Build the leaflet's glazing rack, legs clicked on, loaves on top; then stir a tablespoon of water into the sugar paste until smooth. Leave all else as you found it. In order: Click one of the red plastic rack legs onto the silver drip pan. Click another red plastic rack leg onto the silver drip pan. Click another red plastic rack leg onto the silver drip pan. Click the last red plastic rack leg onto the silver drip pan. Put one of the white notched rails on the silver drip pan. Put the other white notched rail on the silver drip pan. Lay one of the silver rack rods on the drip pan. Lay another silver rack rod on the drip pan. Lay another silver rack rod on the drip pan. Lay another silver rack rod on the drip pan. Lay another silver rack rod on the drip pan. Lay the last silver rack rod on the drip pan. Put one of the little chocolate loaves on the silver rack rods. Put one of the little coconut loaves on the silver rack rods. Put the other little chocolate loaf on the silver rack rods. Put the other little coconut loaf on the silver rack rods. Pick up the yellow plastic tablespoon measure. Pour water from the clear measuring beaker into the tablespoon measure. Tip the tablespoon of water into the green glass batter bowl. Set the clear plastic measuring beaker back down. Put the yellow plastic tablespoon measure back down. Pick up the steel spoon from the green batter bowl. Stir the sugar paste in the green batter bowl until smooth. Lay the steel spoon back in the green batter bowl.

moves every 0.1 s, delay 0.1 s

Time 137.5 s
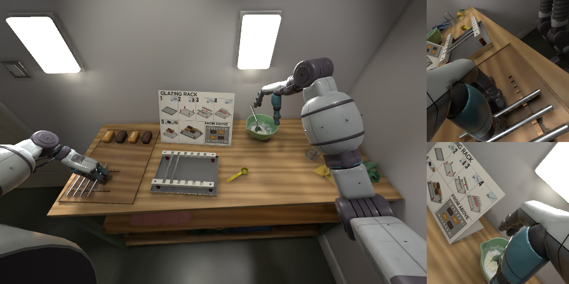C547 R562614397500600500457500590119t521486652i530630654m506630655e608622287 L362677348500600500400500502015t522459653i534423654m509423654e340588249

Lt500496500i500504500m500505500
L500500500i500504500m500505500
L500489500t500496500i500504500
L502475500t500501500i500504500m501500500
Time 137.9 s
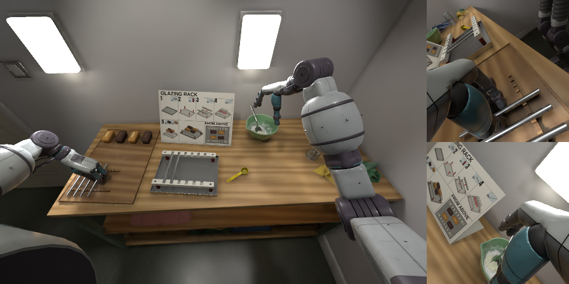C547 R562614397500600500457500590119t521486652i530630654m506630655e608622287 L362677348499600500400499502009t521457653i534428654m509428654e340588249

L510458501t500499500i500501500m500501500e489470497
L522452501t501490497i499503499m500505498e489467498
L540463504t502481494i498506497m499509496e494479503
L556481506t503476492i498510496m499511495e501498509
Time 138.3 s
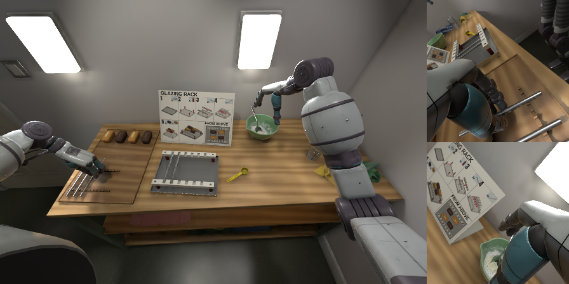C547 R562614397500600500457500590119t521486652i530630654m506630655e608621286 L366662348499600500400499502007t521457653i534430655m509429655e336578247

L563493507t502478492e505511511
L562496508500501499500e508519512
L562500506e511525515
L563499507
